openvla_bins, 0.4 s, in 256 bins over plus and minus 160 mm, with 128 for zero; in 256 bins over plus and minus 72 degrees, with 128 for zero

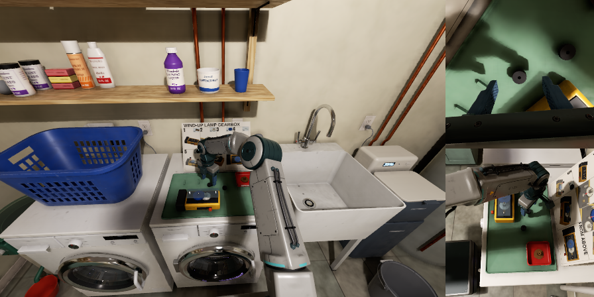R -75 173 914, 0 82 57, 77 36 -52, 68. Base. Camera 716, 0 -82 -57

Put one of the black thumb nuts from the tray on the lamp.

128 130 130 128 127 127 157 128 128 128
